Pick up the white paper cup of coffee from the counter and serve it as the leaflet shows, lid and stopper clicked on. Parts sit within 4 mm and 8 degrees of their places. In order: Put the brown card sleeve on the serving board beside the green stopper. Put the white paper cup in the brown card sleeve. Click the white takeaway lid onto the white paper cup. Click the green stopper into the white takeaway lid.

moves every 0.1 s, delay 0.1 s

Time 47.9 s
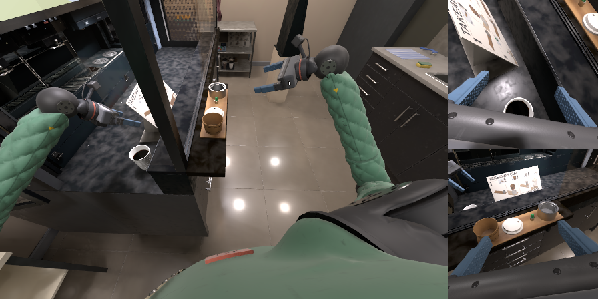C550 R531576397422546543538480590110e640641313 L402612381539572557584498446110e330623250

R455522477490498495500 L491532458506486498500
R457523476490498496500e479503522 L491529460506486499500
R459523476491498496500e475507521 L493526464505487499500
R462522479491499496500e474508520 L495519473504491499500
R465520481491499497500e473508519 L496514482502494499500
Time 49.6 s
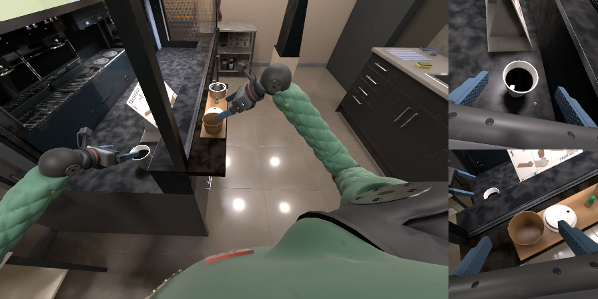C550 R498595381427564525533500595110e626642331 L397630358522564574596500471110e329631211

hold
hold
R495506501500500500497 L502506504
R489515504500500500492 L503515511
R483525507 L505526519
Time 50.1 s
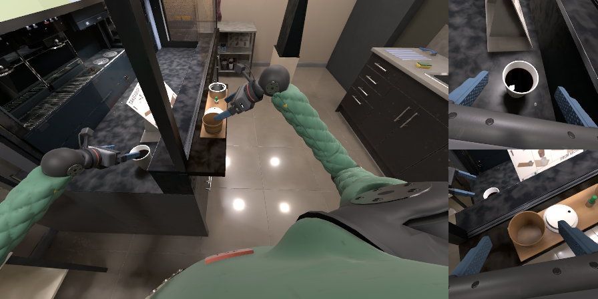C550 R496597381427564525533500595110e625642331 L397632360522564574596500471110e330632211

R479530509 L507532524
R479530508 L508531523
R483526505e484517493 L506525518501500500496
R488520502 L505518512
R491514501 L504513508
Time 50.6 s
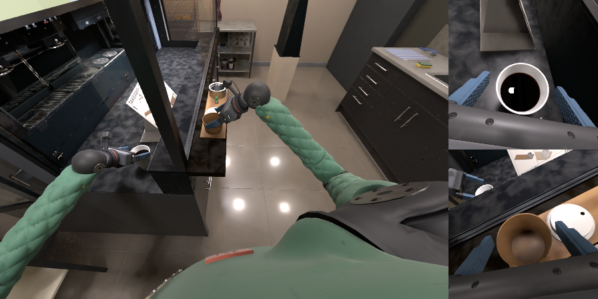C550 R486612385427564525532500595102e618650328 L401647371523564574596500471106e338642218

R496506500 L502505504
R499501500 L501501501
hold
hold
R501498499
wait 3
